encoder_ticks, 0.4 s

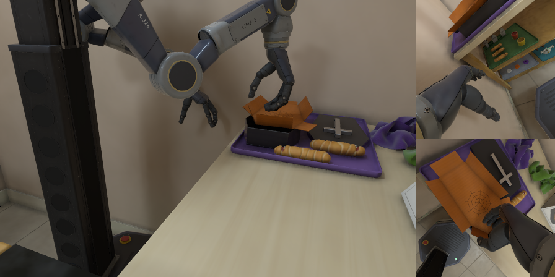R joints -30 43 -10 74 5 -112 34, 426 66 908, -54 -5 -84, 83 9 -55, 37, tips 15 21 124, 21 73 125, 4 73 125, -12 74 122, -28 76 109. L joints 0 -54 19 119 40 -35 -39, 209 260 762, 0 0 -100, -100 9 0, 96, tips 15 12 123, 21 -106 124, 4 -106 125, -13 -107 122, -28 -104 102. Torso joints 609. Base. Camera 423 -705 1102, -16 91 -38, 98 18 2
1709,2534,1937,2888,2106,769,2430,37,15,21,124,21,73,125,4,73,125,-12,74,122,-28,76,109,2051,1430,2260,3402,2508,1653,1607,96,15,12,123,21,-106,124,4,-106,125,-13,-107,122,-28,-104,102,609,0,0,2048

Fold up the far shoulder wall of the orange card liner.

1714,2545,1943,2869,2103,774,2440,37,15,21,124,21,73,125,4,73,125,-12,74,122,-28,76,109,2051,1430,2260,3401,2507,1653,1607,96,15,12,123,21,-106,124,4,-106,125,-13,-107,122,-28,-104,102,609,0,0,2048
